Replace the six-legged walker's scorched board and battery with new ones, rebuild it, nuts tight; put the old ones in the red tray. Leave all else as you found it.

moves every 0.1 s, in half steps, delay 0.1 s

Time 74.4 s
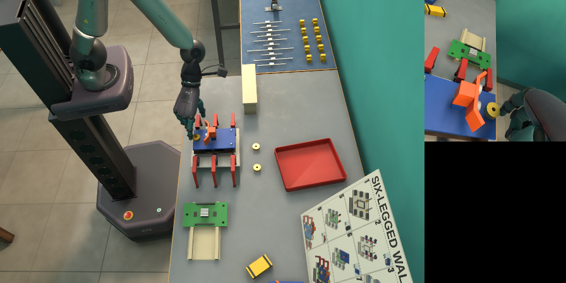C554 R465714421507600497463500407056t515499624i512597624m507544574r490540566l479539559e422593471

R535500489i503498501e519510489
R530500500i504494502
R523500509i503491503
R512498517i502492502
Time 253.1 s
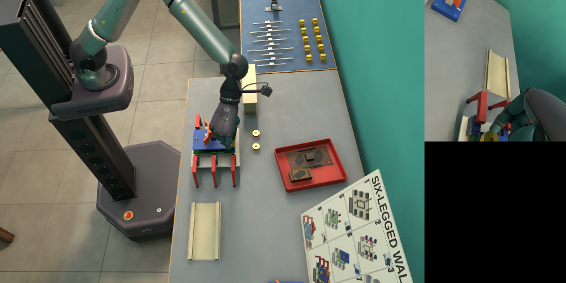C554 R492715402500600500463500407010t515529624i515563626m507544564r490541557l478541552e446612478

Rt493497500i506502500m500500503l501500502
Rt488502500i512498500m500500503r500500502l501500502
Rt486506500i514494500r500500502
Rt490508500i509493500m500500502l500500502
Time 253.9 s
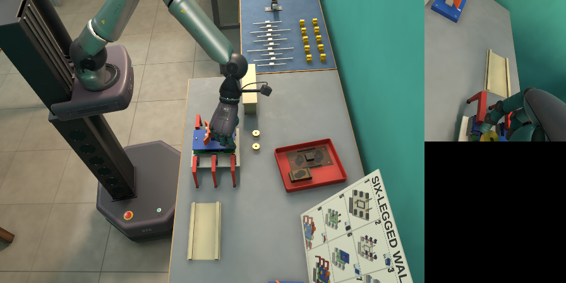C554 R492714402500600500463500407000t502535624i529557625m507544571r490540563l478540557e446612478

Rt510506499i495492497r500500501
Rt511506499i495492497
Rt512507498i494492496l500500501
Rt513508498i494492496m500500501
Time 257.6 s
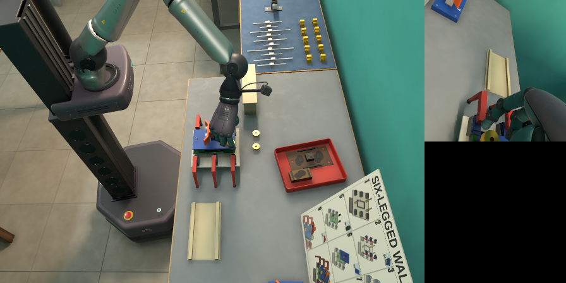C554 R492715402500600500463500407007t500530624i530561626m507544573r490540564l478540558e446612478

Rt510512498i493488496
Rt510507499i494491497
Rt511507499i495492497
Rt511507499i494492497
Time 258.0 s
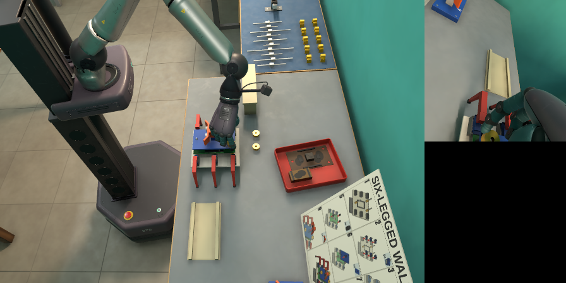C554 R492715402500600500463500407000t502535624i528557626m507544573r490540564l478540558e446612478

Rt512508498i494492496
Rt512508497i493491496
Rt512509497i493491496
Rt513510497i494489496
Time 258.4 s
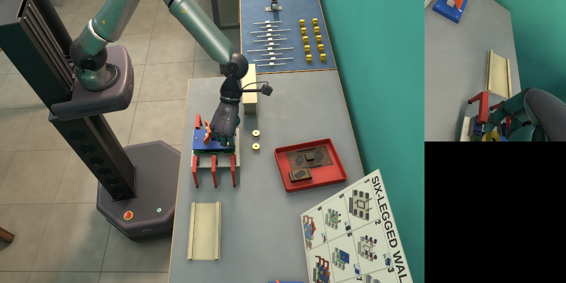C554 R492715402501600500463500407004t505533624i524560626m507544573r490540564l478540558e446612478

Ri496489496
Rt512512496
Rt509497500i497503500
Rt509494500i498506500
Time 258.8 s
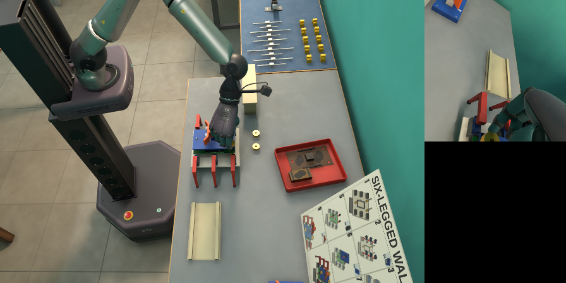C554 R492715402500600500463500407007t507531624i517562626m507544573r490540564l478540558e446612478

hold
Rt497498500i504502500
Rt488501500i511498500
Rt484506500i515494500
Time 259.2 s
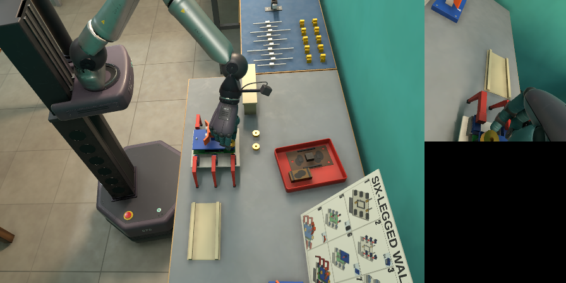C554 R492714402500600500463500407015t516525624i515567626m507544573r490540564l478540558e446612478

Rt488508500i512492500
Rt496509500i504492499
Rt505511500i496489498
Rt510513498i493487496
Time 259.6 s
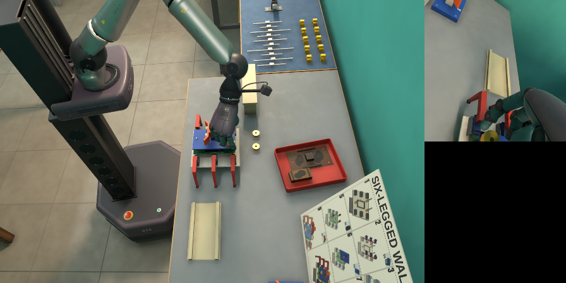C554 R492714402500600500463500407005t500532624i531560626m507544573r490540564l478540558e446612478

Rt511508499i494491497
hold
Rt511507499i494492497
Rt512507498i494492496
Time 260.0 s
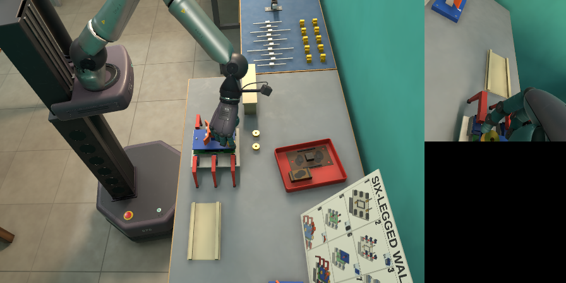C554 R492714402500600500463500407001t503534624i528558626m507544573r490540564l478540558e446612478

Rt512508497i493491496
Rt512509497i493491496
Rt512510497
Rt512511496i495489496
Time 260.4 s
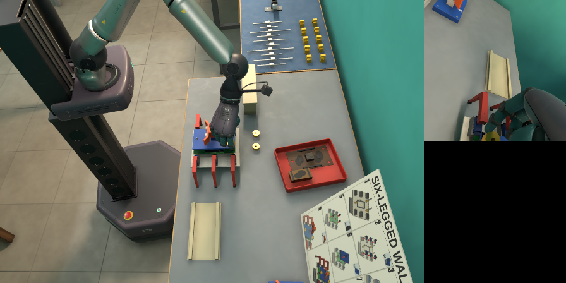C554 R492715402500600500463500407006t507532624i522561626m507544573r490540564l478540558e446612478

Rt512512496
Rt509498500i497502500
Rt508495500i498504500
Rt507495500i498505500
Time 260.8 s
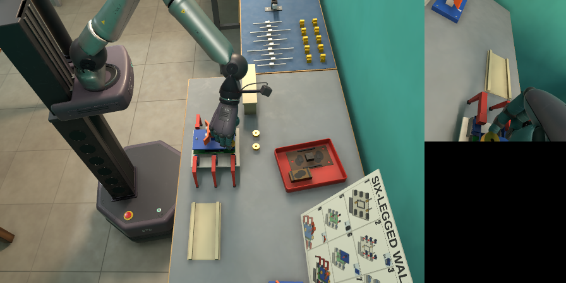C554 R492715402500600500463500407008t509530623i516562626m507544573r490540564l478540558e446612478

Rt500497500i502503500
Rt491500500i508500500
Rt485504500i514496500
Rt485508500i514493500
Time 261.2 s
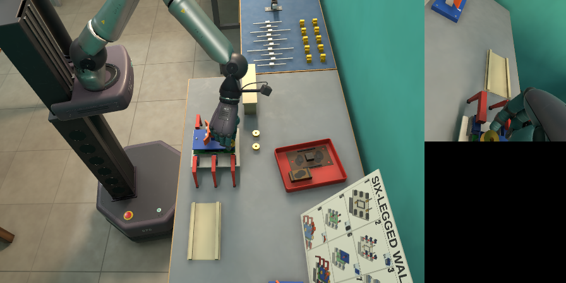C554 R492714402500600500463500407016t513525624i518567626m507544573r490540564l478540558e446612478

Rt492509500i507492499
Rt502510500i499490498
Rt509512499i494488497
Rt510511499i493488497
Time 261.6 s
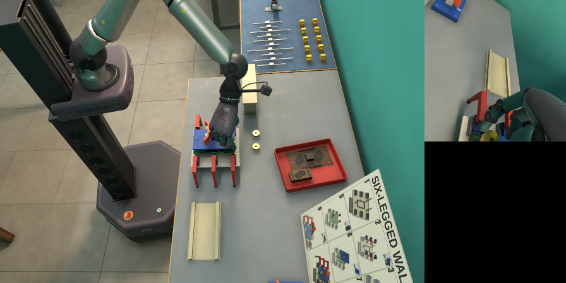C554 R492715402500600500463500407004t499532624i531560626m507544573r490540564l478540558e446612478

Rt511507499i495491497
Ri495492497
Rt512507498i494492496
Rt512508498i493492496
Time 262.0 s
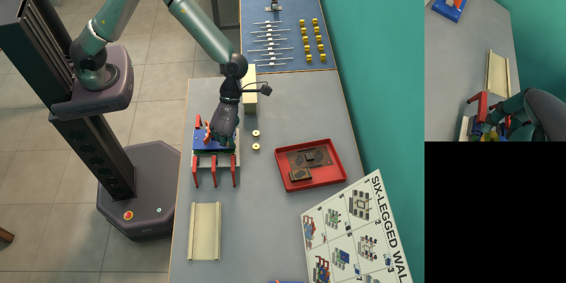C554 R492714402501600500463500407002t504534624i527558626m507544573r490540564l478540558e446612478

Rt512509497i493491496
Rt512509497i493490496
Rt513510496
Ri497489496
